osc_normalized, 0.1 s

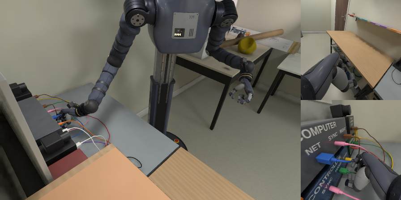R 163 -652 66, 32 -59 -74, -83 -55 8, 10, tips 18 29 107, 18 65 107, 7 43 74, -10 40 66, -21 39 60. L 336 240 269, 19 -74 -64, -97 -25 0, 11, tips 18 -29 107, 17 -65 108, 6 -43 74, -10 -40 66, -21 -39 59. Base. Camera 952 -365 786, -78 21 -59, 22 97 6

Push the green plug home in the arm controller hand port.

[0.003, -0.015, -0.006, 0.000, 0.000, 0.000, 0.78, 0.000, 0.000, 0.000, 0.000, 0.000, 0.000, 0.000, 0.000, 0.000, 0.000, 0.000, 0.000, 0.000, 0.000, 0.000, 0.000, 0.000, 0.000, 0.000, 0.000, 0.000, 0.77, 0.000, 0.000, 0.000, 0.000, 0.000, 0.000, 0.000, 0.000, 0.000, 0.000, 0.000, 0.000, 0.000, 0.000, 0.000, 0.000, 0.000, 0.000]
